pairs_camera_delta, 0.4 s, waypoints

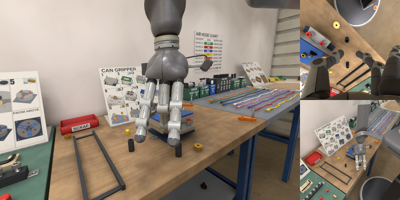R 49 55 356, 5 98 18, -31 19 -93, 35, tips 0 -30 176, 30 122 159, 0 28 178, -30 125 157. Base. Camera 241, -6 -97 -22

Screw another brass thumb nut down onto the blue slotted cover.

position x=+92 y=+40 z=+35 rotation rx=+0.6 ry=+9.0 rz=+2.0 grip=+1 thumb thumb_x=+0 thumb_y=-1 thumb_z=+0 index index_x=+0 index_y=+4 index_z=-4 middle middle_x=+0 middle_y=+0 middle_z=+0 ring ring_x=+0 ring_y=-1 ring_z=+0 | base forward=+0 left=+0 turn_left=+0.0
